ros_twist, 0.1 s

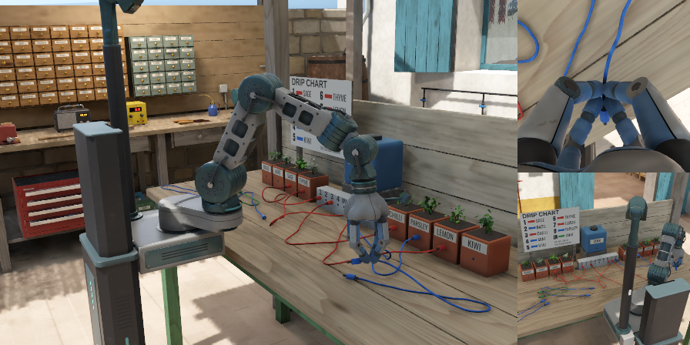R 364 -487 945, 1 -13 -99, -97 -22 2, 7, tips 0 -12 159, 11 0 158, 0 14 156, -14 0 157. Base. Camera -435 -1427 1466, 45 86 -24, 88 -48 -3

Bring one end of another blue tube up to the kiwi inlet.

twist: {linear: {x: 0.055, y: -0.063, z: 0.035}, angular: {x: -0.25, y: 0.27, z: 1.57}}
gripper: {position: 0.000}
thumb: {thumb_x: 0.000, thumb_y: 0.000, thumb_z: 0.000}
index: {index_x: -0.011, index_y: 0.000, index_z: -0.005}
middle: {middle_x: 0.000, middle_y: 0.000, middle_z: 0.000}
ring: {ring_x: 0.000, ring_y: 0.000, ring_z: 0.000}
cmd_vel: {linear: {x: 0.000, y: 0.000}, angular: {z: 0.00}}
